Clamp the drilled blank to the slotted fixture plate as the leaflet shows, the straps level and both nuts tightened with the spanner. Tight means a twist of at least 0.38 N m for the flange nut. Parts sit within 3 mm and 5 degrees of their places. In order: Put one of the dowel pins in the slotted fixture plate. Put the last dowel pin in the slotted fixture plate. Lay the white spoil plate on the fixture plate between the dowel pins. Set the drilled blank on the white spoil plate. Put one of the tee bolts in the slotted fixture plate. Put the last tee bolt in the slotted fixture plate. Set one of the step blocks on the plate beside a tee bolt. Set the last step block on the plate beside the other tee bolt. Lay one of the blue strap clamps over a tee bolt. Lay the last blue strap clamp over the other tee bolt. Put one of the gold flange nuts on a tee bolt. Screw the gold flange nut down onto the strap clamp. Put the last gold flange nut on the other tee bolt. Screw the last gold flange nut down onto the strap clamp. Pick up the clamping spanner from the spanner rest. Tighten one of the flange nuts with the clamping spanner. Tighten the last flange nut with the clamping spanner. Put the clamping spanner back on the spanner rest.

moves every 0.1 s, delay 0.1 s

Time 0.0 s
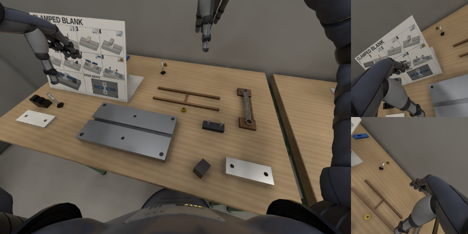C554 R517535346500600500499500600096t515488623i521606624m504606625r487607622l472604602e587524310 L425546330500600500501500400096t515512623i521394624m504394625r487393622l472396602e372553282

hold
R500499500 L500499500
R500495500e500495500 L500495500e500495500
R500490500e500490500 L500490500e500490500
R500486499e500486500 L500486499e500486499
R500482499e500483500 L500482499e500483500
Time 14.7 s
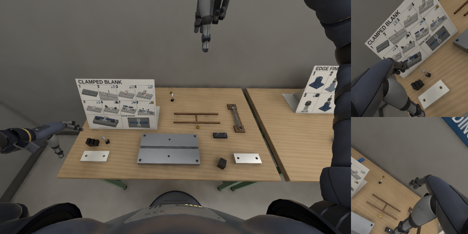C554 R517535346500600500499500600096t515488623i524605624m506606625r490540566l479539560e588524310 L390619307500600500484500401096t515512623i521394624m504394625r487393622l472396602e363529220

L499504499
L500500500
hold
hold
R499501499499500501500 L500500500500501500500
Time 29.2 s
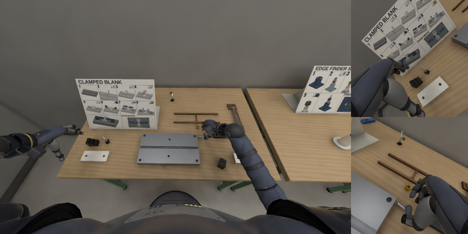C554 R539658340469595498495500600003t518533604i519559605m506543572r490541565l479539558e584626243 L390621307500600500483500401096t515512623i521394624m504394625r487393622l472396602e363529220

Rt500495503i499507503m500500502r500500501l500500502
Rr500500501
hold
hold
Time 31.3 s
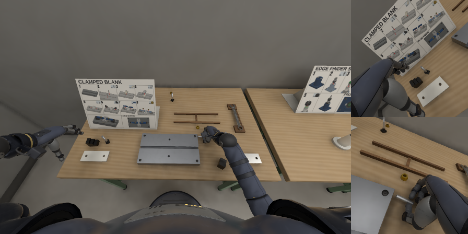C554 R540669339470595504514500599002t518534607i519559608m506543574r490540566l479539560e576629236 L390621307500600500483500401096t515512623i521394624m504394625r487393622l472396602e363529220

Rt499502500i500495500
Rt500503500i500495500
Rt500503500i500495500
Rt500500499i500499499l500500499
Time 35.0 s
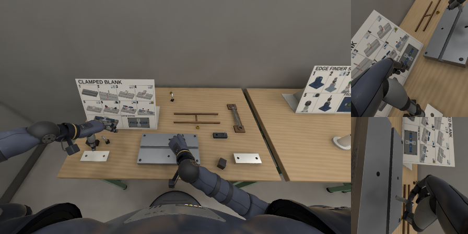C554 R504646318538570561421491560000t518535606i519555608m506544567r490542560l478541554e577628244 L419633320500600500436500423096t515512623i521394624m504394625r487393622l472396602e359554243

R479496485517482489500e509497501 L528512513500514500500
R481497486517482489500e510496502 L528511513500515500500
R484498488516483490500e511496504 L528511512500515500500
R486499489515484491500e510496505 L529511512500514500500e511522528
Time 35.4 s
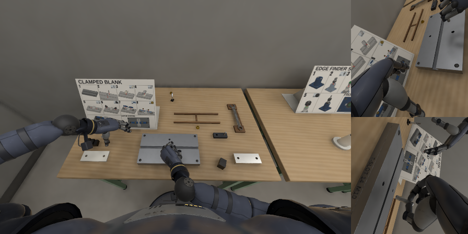C554 R495643312528546584407493535000t518535606i519555608m506544567r490542560l478541554e581627245 L431638325500600500421500439096t515512623i521394624m504394625r487393622l472396602e362566254

R488504491513487493500e508497504 L528511512500514500500
R490512492510490496500e505498502 L526510512501513500500
R493517495506494498500e502499501 L521509510501511500500
R497517498 L516506507500508500500
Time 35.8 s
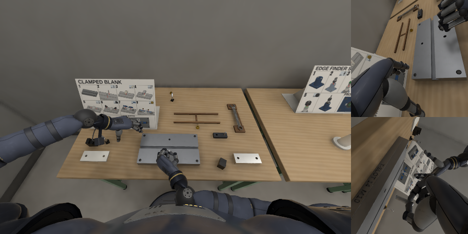C554 R490647309518531594402496520000t518535606i519555608m506544567r490542560l478541554e583626245 L442642330500600500411500455096t515512623i521394624m504394625r487393622l472396602e368574265

R499512500 L510504504500505500500
hold
hold
L500499499
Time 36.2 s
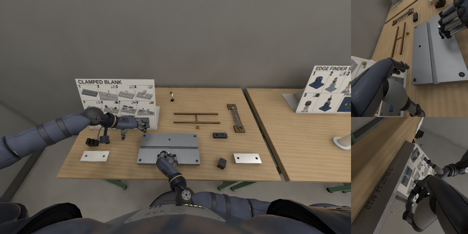C554 R489650309518530594402496520000t518535606i519555608m506544567r490542560l478541554e583626245 L445644331500600500409500459096t515512623i521394624m504394625r487393622l472396602e369576267

hold
R500501500499500499500
R499503500498500498500
R499503501498500497500
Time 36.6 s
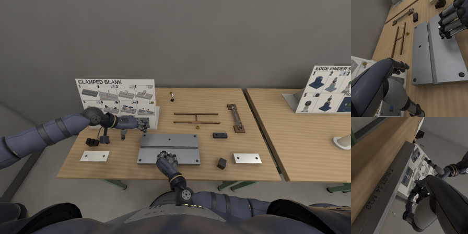C554 R489650309518531593402497520000t518535606i519555608m506544567r490542560l478541554e583626245 L445643331500600500409500459096t515512623i521394624m504394625r487393622l472396602e369576267

R499504501498500497500 L500500500
R500503500
R500504500
R500504500
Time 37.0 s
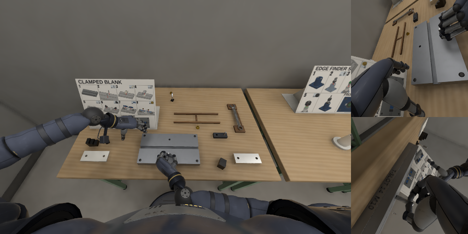C554 R489652310519532593402501520000t518535606i519555608m506544567r490542560l478541554e582626246 L445643331500600500409500459096t515512623i521394624m504394625r487393622l472396602e369576267

R500504500
hold
hold
hold
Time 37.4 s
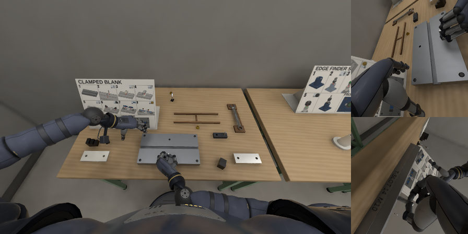C554 R489653310519532593402500520000t518535606i519555608m506544567r490542560l478541554e582626246 L445643331500600500409500459096t515512623i521394624m504394625r487393622l472396602e369576267

R500501500
R500503500
R500504499
R500504499
R500504500
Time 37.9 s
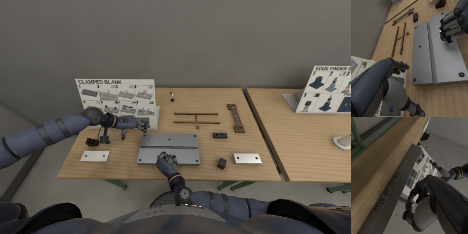C554 R489655309519532593402500520000t518535606i519555608m506544567r490542560l478541554e582626245 L445643331500600500409500459096t515512623i521394624m504394625r487393622l472396602e369576267

R500504500
R500503500
hold
hold
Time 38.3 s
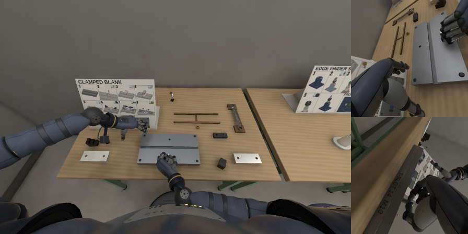C554 R489656310519532593402500520000t518535606i519555608m506544567r490542560l478541554e581627245 L445643331500600500409500459096t515512623i521394624m504394625r487393622l472396602e369576267

hold
Rt500501500i500498499
Rt501500500i500499500
Rt500498500i500502500
Rt500497500i500503500
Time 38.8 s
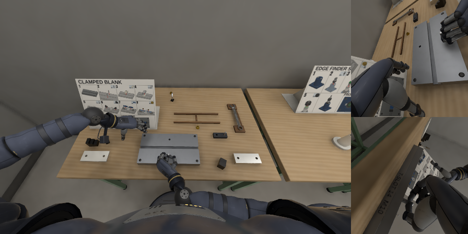C554 R489656310519532593402500520000t518534606i519555608m506544567r490542560l478541554e581627245 L445643331500600500409500459096t515512623i521394624m504394625r487393622l472396602e369576267

Rt500495500i500505499
Rt499490501i498512500m500500502r500500502l500500502
Rt499494501
Rt500497500m500499505
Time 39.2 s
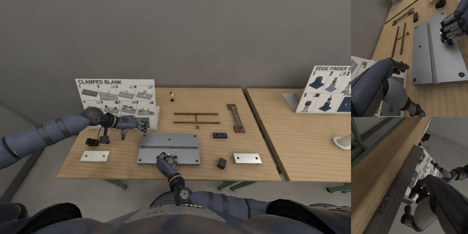C554 R489656310519532593402500520014t517525607i517566608m506544569r490542561l478541556e581627245 L445643331500600500409500459096t515512623i521394624m504394625r487393622l472396602e369576267

Rm500500505r500500502l500500502
Rt500500499m500500504
R500496498r500500502
R499488496r500500502l501500501
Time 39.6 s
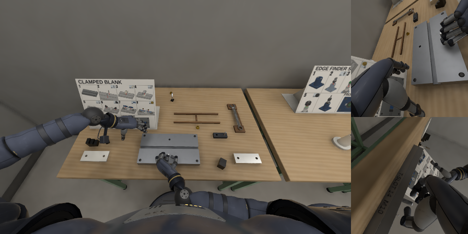C554 R489656310519532593402500520015t518526606i517568608m506544574r490542563l478541557e581627245 L445643331500600500409500459096t515512623i521394624m504394625r487393622l472396602e369576267

R499481494
R499477494
R499475494r500499501l500499501
R499475495e500500502
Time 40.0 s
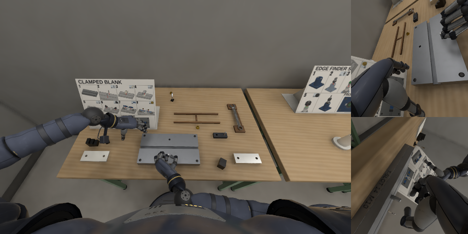C554 R489646307519533593402500520015t517525606i517568608m506544574r490541565l479540558e582627244 L445643331500600500409500459096t515512623i521394624m504394625r487393622l472396602e369576267

R500481496r500499501
R500491499
Rl501499501
hold
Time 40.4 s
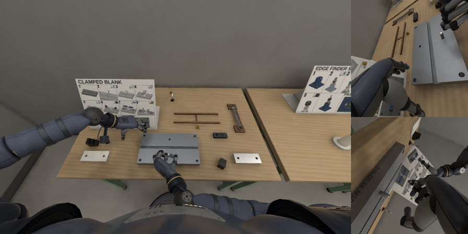C554 R488641306519533593402500520015t517525606i517568608m506544574r490540566l479539560e582627245 L445643331500600500409500459096t515512623i521394624m504394625r487393622l472396602e369576267

hold
Rt500500502i500501502m500500501
Rt501494509i500509510m499501512
Rt500481517i502523517m498514535
Rt500470516i502532513m499537547
Rt498470508i505527505m501557538
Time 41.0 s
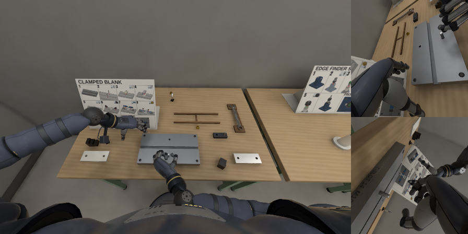C554 R488641306519532593402500520038t518514620i517585623m505548598r490540566l479539560e582627245 L445643331500600500409500459096t515512623i521394624m504394625r487393622l472396602e369576267

Ri506514499m502543518
Rt498491498m501528502
Rm500512499
hold
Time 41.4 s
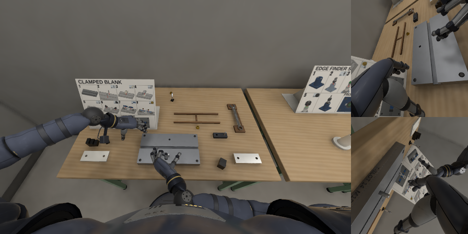C554 R488641306519532593402500520096t516490624i523605624m506599626r490540566l479539560e582627245 L445643331500600500409500459096t515512623i521394624m504394625r487393622l472396602e369576267

Rt499500500i500499501m500500499
R509499504496505502500t500509501i500487501m500489499 L491496496500495500500
R524499511490512506500t500511501i500484501m500489500 L476490489500488500500
R535500517486517508500t500513500m500487500 L462485483500481500500
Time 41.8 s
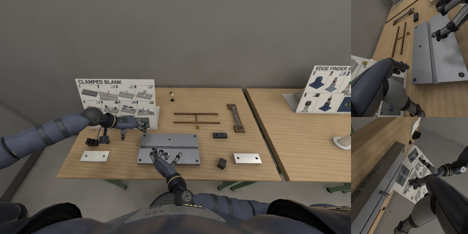C554 R491641307523537590403499525090t515493624i524597626m506599625r490540566l479539560e582626243 L442642329500600500411500454096t515512623i521394624m504394625r487393622l472396602e366572262

R541500520484520510500t500512500i500489500m500487500 L454481479500477500500
R544500521483522510500t500513500i500488500m500488500e508497500 L450479478500475500500
R545500522483522510500t500514500i500488500m500488500e507497504 L450480478500474500500
R545499523483522510500t500512500i500488500m500488500e506497506 L451480478500474500500
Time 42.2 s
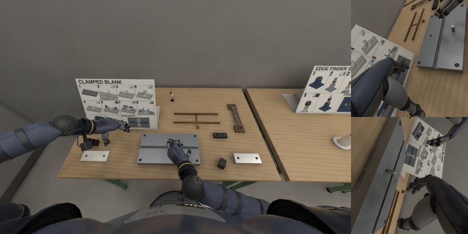C554 R510642315539561569415495553059t515509624i524581625m506584625r490540566l479539560e586625243 L422634321500600500432500427096t515512623i521394624m504394625r487393622l472396602e359554244

R545500523483522510500t500511500i500488500m500488500e506497508 L451480478500474500500
R545500523484521512500t500510500i500495500m500490500 L451480478499475500500
R546501522487521515500t500508500i500495500m500495500 L452481479499476500500e508463461
R547501522490522517500t500502500i500498500m500497500 L460484483500479500500e509473468
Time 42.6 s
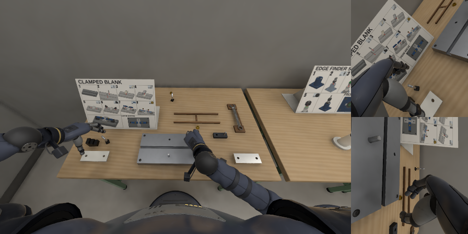C554 R530643324543582538437498578033t515522624i524570625m506570625r490540566l479539560e591623246 L401625312500600500464500407096t515512623i521394624m504394625r487393622l472396602e361535226

R547501521492522518500i500499500m501500500 L471488487500484500500
R548501521493521518500t500506499i499496499m500495499r500500499l500501499 L483493492499491500500
R548502522494521518500t500502500i500499500m500499500r500500501l500501500 L493497497
R548502522494522519500t500507499i500496499m500497499r500500499l500500499
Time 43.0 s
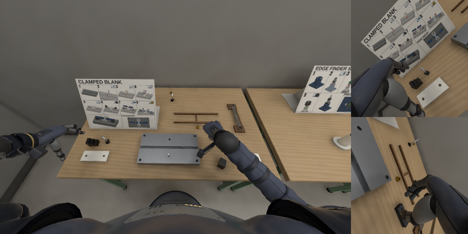C554 R550644332528595515466495594026t515526624i523567625m506567625r490540565l479539559e597619244 L390621307500600500484500401096t515512623i521394624m504394625r487393622l472396602e363529220

R547502521493522519500t500499501i500502501m500502501r500500501l500500501 L500500501500500500500
R542502518494518516500
R532501514496514512500 L500500500
R520501508498509507500t500499500
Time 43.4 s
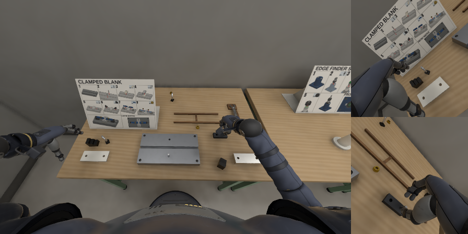C554 R566645339506600502493498600025t515527624i523567626m506567625r490540566l479539560e600617244 L390621307500600500484500401096t515512623i521394624m504394625r487393622l472396602e363529220

R508500503
R501500500500501500500
hold
R500500500
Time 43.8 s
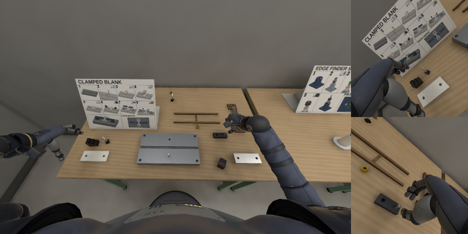C554 R571646341500600500501500600027t515526625i523568626m506568626r490540566l479539560e601617244 L389621307500600500484500401096t515512623i521394624m504394625r487393622l472396602e363529220

hold
R500503500
R500513500
R500523500
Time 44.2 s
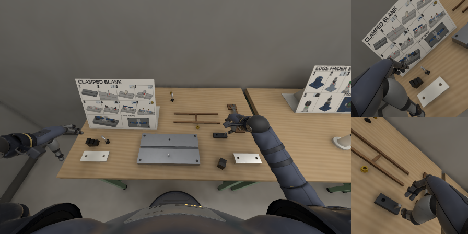C554 R571647341500600500501500600027t515526625i523568626m506568626r490540566l479539560e600617244 L389621307500600500484500401096t515512623i521394624m504394625r487393622l472396602e363529220

R499524500
R499520500
R500517500
R500515499
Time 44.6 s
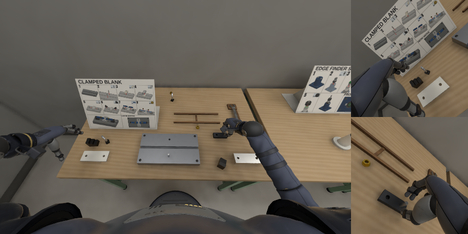C554 R571656341500600500501500600027t515526625i523568626m506568626r490540566l479539560e598619242 L390621307500600500484500401096t515512623i521394624m504394625r487393622l472396602e363529220

R500509499
hold
hold
Rt500506500i500493500m500494500
hold
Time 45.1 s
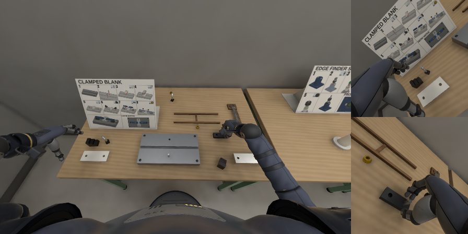C554 R571659341500600500501500600025t515527625i523567626m506567626r490540566l479539560e597619241 L390621307500600500484500401096t515512623i521394624m504394625r487393622l472396602e363529220

Ri500493500m500494500
Rt500505500i500493500m500494500
Rt500505500i500493500m500494500
Rt500505500i500492499m500494499
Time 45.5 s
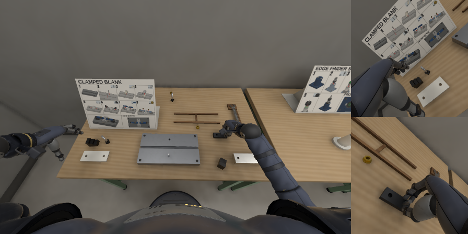C554 R571659341500600500501500600009t515534625i523557626m506559626r490540566l479539560e597619241 L390621307500600500484500401096t515512623i521394624m504394625r487393622l472396602e363529220

Rt500505500i500493499m500494499
Ri500497499m500494500
Rt500502499m500499500
Rt500506498i499497499m500499499r500500499l500500499
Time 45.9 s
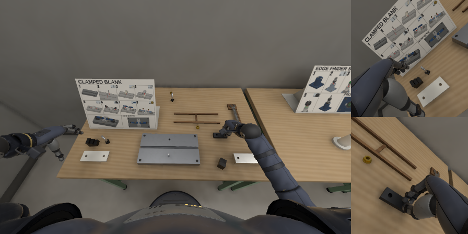C554 R571659341500600500501500600003t515536625i524553626m506554626r490540566l479539560e597619241 L390621307500600500484500401096t515512623i521394624m504394625r487393622l472396602e363529220

Rt500507497m500499498r500500497l500500497
hold
Rt501506498i499496498m500497498r500500497
R500498500r500500497l501501498
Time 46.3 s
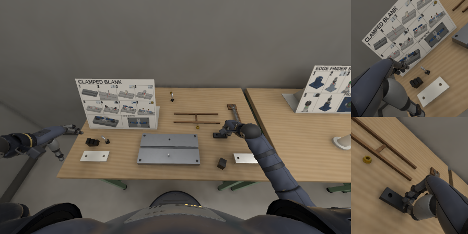C554 R571659341500600500501500600001t515537624i524553626m506555625r490540563l478539557e597619241 L390621307500600500484500401096t515512623i521394624m504394625r487393622l472396602e363529220

R501491500r500500497l501501498
R500482500500499500500r500500497l501501498
R498475500500497500500r500501498l500500498
R493473499500494500500t501507499m500497499r500501498l500500498
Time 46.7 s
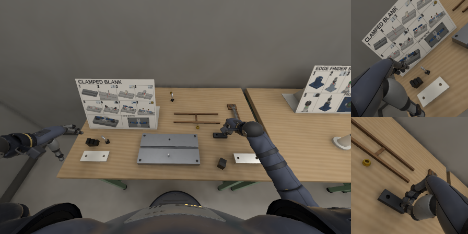C554 R570653341500600500499500600001t515537624i524553625m506555625r490540560l479540555e599618242 L389621307500600500484500401096t515512623i521394624m504394625r487393622l472396602e363529220

R477479497500487500500
R459487495500479500500t501507498r499501498l500501499
R447494494500474500500i499496499m499496498
R441497494500472500500l500501499
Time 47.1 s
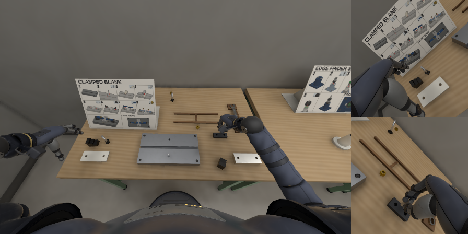C554 R555646339500600500472500596001t515538624i524553625m507555625r490542558l478541553e600617248 L389621307500600500484500401096t515512623i521394624m504394625r487393622l472396602e363529220

R437499493500471501500t501507498i499495499m499495498r500501499
R437500493499471501500l500500499
R437500492499471500500r500501499
R437500492500471500500
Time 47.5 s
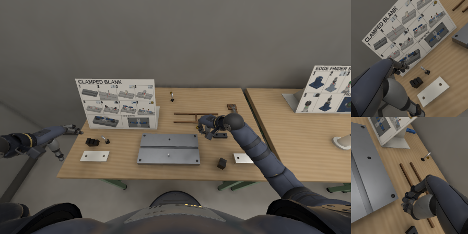C554 R532646337501600500439501579000t515538624i524552626m506554625r490542557l478541552e596618257 L389621307500600500484500401096t515512623i521394624m504394625r487393622l472396602e363529220

R437500493500471501500
R439500493500471501500
R443502493500474501500
R450505494500478501500e467501522
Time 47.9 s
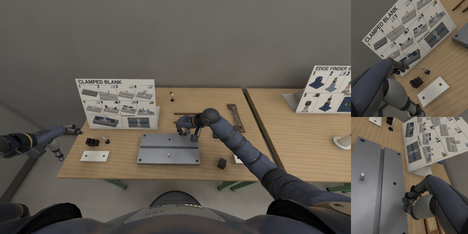C554 R502647333501600500409501542000t515538624i524552626m506554625r490543557l478541552e581618274 L390621307500600500484500401096t515512623i521394624m504394625r487393622l472396602e363529220

R462509496500485501500
R475511497500492501500
R488508498
hold
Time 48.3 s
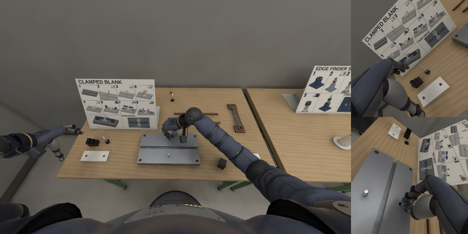C554 R490651332500600500404500528000t515538624i524552626m506554625r490543557l478541552e573619278 L390621307500600500484500401096t515512623i521394624m504394625r487393622l472396602e363529220

R500500500500500500500
hold
hold
hold
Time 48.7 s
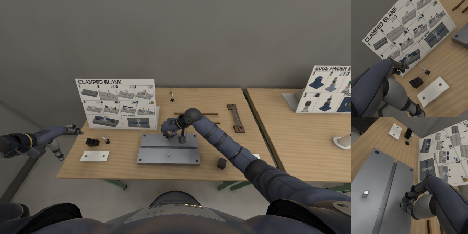C554 R490651332501600500404501528000t515538624i524552626m506554625r490543557l478541552e572619278 L390621307500600500484500401096t515512623i521394624m504394625r487393622l472396602e363529220

R500502500498500500500
R500503501496500500500
R500504501
R500505500
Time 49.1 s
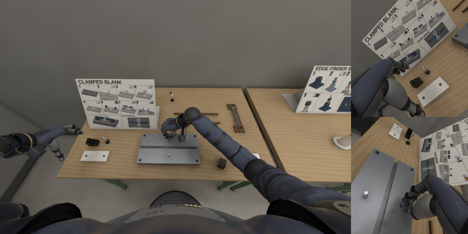C554 R490651332500600497404501528000t515538624i524552626m506554625r490543557l478541552e572619279 L390621307500600500484500401096t515512623i521394624m504394625r487393622l472396602e363529220

R500506499
R500505500
R500505500
R500505500
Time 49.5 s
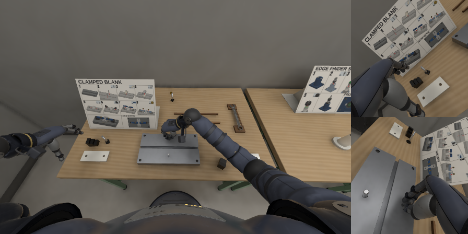C554 R490654332500600496404501528000t515538624i524552626m506554625r490543557l478541552e571619278 L390621307500600500484500401096t515512623i521394624m504394625r487393622l472396602e363529220

R500506500
R500505500
hold
hold
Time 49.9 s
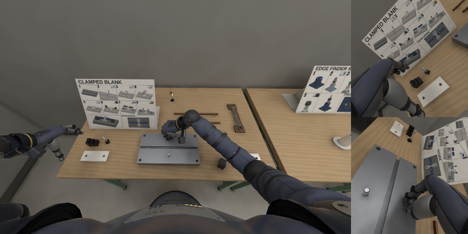C554 R490656332501600496404502528000t515538624i524552626m506554625r490543557l478541552e571620277 L390621307500600500484500401096t515512623i521394624m504394625r487393622l472396602e363529220

Ri499496498
Rt501503499i499498499m500498499
Rt500499500i500501500m500501500
Rt500498500i500502500m500502500
